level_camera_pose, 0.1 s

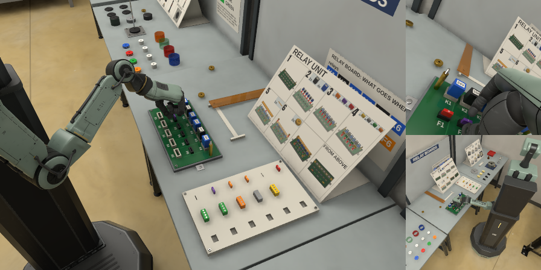R -106 736 849, 12 99 3, 97 -13 20, 5, tips 20 39 149, 21 74 151, 8 53 84, -13 48 78. Base. Camera 784, 0 71 71, 100 1 0
R473684462512599503597487520005t500500500i500500500m500500500r500500500 B500500500

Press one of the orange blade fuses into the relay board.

R475680459512599503597487520005m500500503r500500501
